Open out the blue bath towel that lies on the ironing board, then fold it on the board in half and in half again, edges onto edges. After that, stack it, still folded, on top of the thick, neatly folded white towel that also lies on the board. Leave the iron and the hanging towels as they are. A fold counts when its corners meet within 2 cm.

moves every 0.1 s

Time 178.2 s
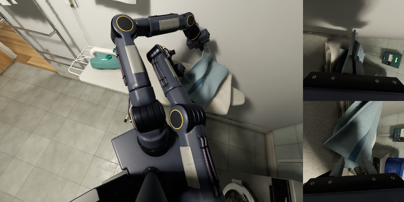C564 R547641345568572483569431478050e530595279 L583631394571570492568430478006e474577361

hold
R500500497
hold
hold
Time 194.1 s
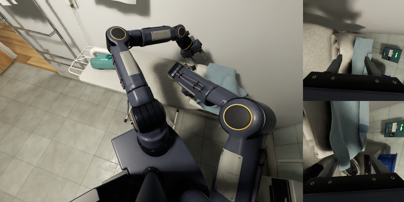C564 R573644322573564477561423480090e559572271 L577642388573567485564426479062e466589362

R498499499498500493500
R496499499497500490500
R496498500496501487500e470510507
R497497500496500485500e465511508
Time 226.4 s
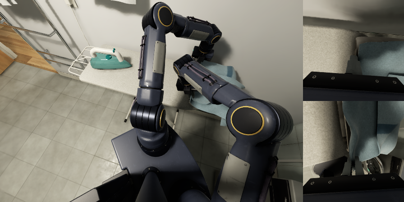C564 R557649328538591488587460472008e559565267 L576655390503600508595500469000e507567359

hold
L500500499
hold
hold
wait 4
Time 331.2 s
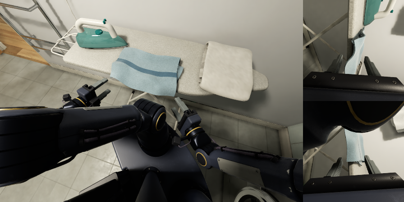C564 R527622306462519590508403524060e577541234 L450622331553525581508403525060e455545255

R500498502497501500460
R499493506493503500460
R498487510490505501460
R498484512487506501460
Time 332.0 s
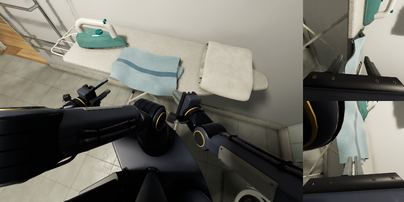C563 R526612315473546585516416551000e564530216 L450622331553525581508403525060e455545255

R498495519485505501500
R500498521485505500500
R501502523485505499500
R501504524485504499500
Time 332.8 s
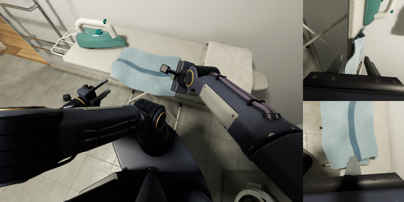C564 R525612334483577561525443579000e545532231 L450622331553525581508403525060e455545255

R502518513
R502522510498501500500
R502520506
R501515503
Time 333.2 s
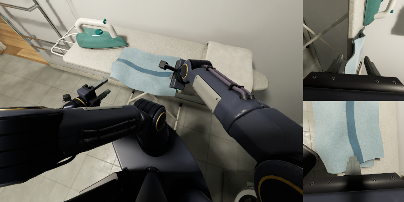C564 R526620340485583554527450583000e544536239 L450622331553525581508403525060e455545255

R501508501
R501503500
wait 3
R501501499
R501502499
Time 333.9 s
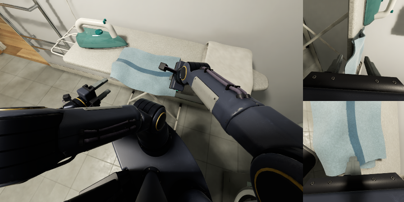C564 R526622340485582555527450582000e544537240 L450622331553525581508403525060e455545255

hold
R500503499
R500503499
R501503499
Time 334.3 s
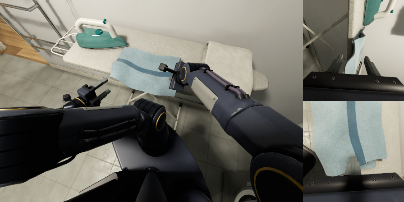C564 R526623340485582555527450582000e544537240 L450622331553525581508403525060e455545255

hold
hold
hold
R500502501
R499502502
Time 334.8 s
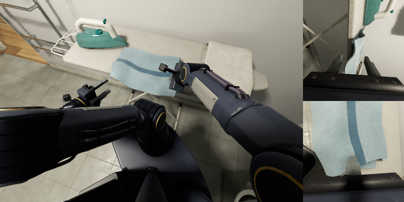C564 R526624341485582555527450582000e544537241 L450622331553525581508403525060e455545255

R497502504
R496502506
R495502508
R494502509
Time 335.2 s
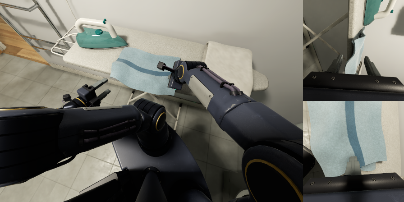C564 R524624343485583554527450582000e542539243 L450622331553525581508403525060e455545255

R495502508
R495502507
R496502506
R497502505
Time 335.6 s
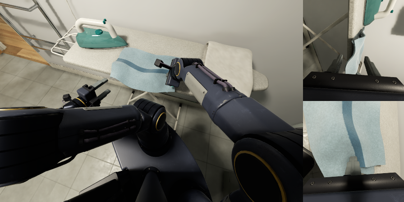C564 R522624346486583555527450582000e541540245 L450622331553525581508403525060e455545255

R498502503
hold
hold
hold
R499496500
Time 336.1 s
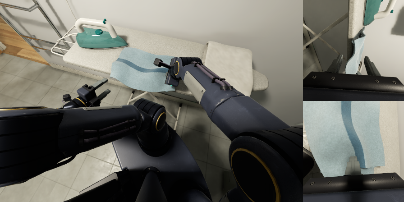C564 R522624347486583554527450583000e540541246 L450622331553525581508403525060e455545255

R499489500
R500481500
R501478499
R501481499
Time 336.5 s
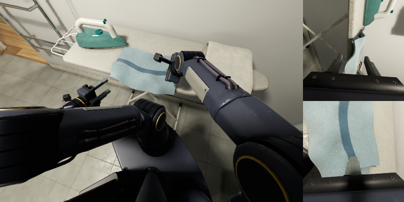C564 R522617347485583555527450582000e541539243 L450622331553525581508403525060e455545255

R501486500
R501494500
hold
R501501499
hold
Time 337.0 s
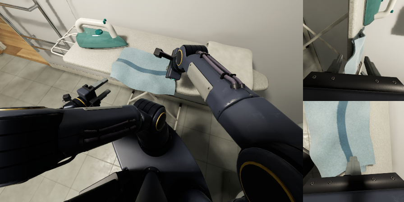C564 R522613347485582555527450582000e541538242 L450622331553525581508403525060e455545255

R501500498501500500540
R501499494503499500540
R502498488507498500540
R504496480511496500540
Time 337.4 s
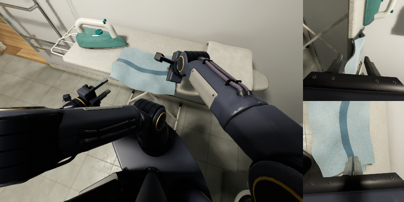C564 R522612345485580558526446580003e542536239 L450622331553525581508403525060e455545255

R505494474514495501540
R504493472516495501540
R504494472516495501528
R504496473516495501500
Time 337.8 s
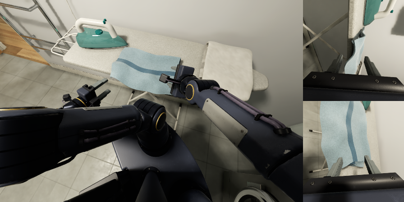C564 R524609332479562575520428566060e551531226 L450622331553525581508403525060e455545255

R505498473516495501500
R504501473516495500500
R504505473516494499500
R503510474515493499500
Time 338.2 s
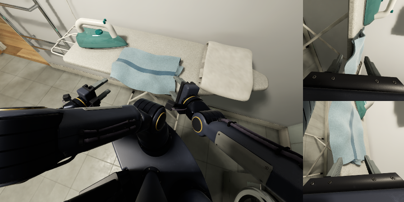C563 R525610321473544586515414549060e563530219 L450622331553525581508403525060e455545255

R503514474515493499500
R503518476515493499500e525513516
R502520479515494499500e524517527
R502523486514495499500e520522537
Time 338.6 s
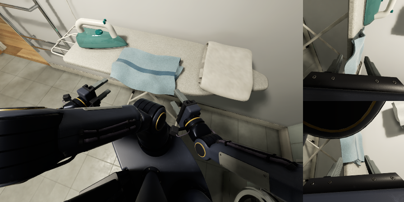C563 R526617311465525590509405530060e574536226 L449622331553525581508403525060e455545255

R501524494513496498500e515527542
R501522498511497498500
R501516500508498498500
R501509500
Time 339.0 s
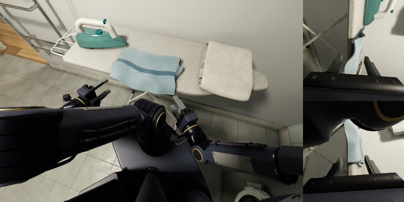C564 R526625310462513591505401516060e579547241 L450622331553525581508403525060e455545255

R501504500
hold
hold
R501502504
R503504508
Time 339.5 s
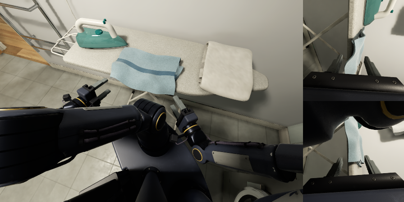C563 R526625311462513591505401516060e580548243 L450622331553525581508403525060e455545255

R504506512
R505507516
R505508518
R505507518
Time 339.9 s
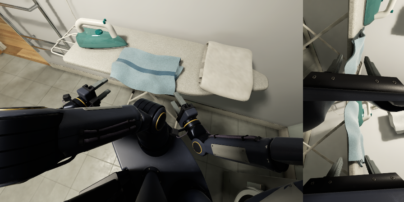C564 R528628317462513591505401516060e581551246 L450622331553525581508403525060e455545255

R503504517
R501502516
R500501514
R500501511
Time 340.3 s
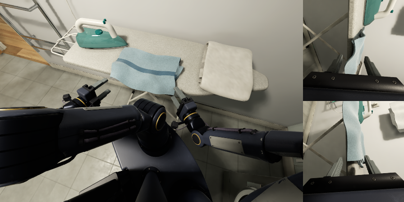C564 R529629324462513591505401516060e580553248 L450622331553525581508403525060e455545255

R500501508
R500501506
hold
hold
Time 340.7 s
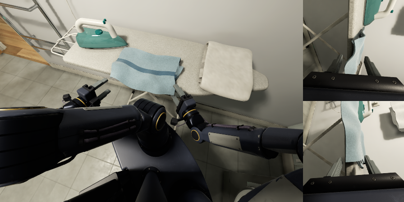C564 R529629328462513591505401516060e580554249 L450622331553525581508403525060e455545255

hold
R500498499
R500495498
R500492497
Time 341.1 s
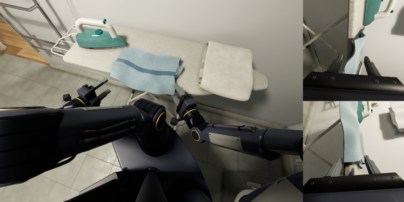C564 R529627327462513591505401516060e580553248 L450622331553525581508403525060e455545255

R499490496
R499489496
R500489496
R500489496
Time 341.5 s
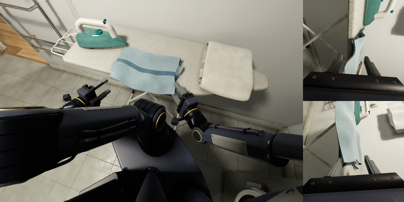C564 R528622326462513591505401516060e579549244 L450622331553525581508403525060e455545255

R500489496
R500490498
R500491499
R500493499
